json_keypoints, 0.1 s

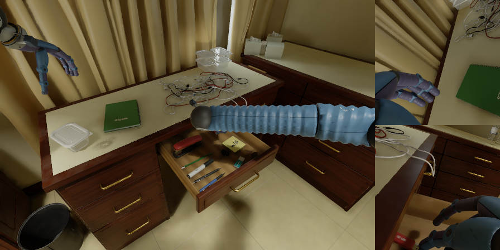R 815 50 54, 41 20 -89, 50 -87 4, 1, tips 24 50 143, 23 98 142, 7 34 80, -9 32 71. L 636 567 352, 0 0 -100, -100 0 0, 116, tips 15 27 139, 23 -111 142, 6 -111 142, -11 -111 137. Camera 152 23 631, 75 17 -64, 20 -98 -3
{"right": {"points": [766.2, 26.4, 161.1, 809.7, 59.0, 53.6, 820.1, 40.8, 54.3], "thumb": [24.0, 50.5, 142.8], "index": [22.9, 98.5, 142.2], "middle": [6.7, 34.4, 80.4], "ring": [-8.5, 31.6, 71.0]}, "left": {"points": [636.4, 567.6, 471.6, 568.0, 567.3, 351.8, 704.2, 567.5, 351.4], "thumb": [15.1, 26.8, 138.8], "index": [23.1, -110.9, 142.1], "middle": [6.0, -110.8, 142.1], "ring": [-10.6, -111.5, 137.5]}}

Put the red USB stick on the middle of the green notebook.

{"right": {"points": [782.6, 40.4, 140.9, 826.4, 72.9, 33.6, 836.5, 55.3, 34.3], "thumb": [24.0, 51.1, 142.7], "index": [23.0, 98.9, 142.5], "middle": [6.2, 34.4, 80.1], "ring": [-8.9, 31.0, 71.7]}, "left": {"points": [636.4, 567.3, 471.6, 568.1, 567.2, 351.7, 704.3, 567.3, 351.4]}}
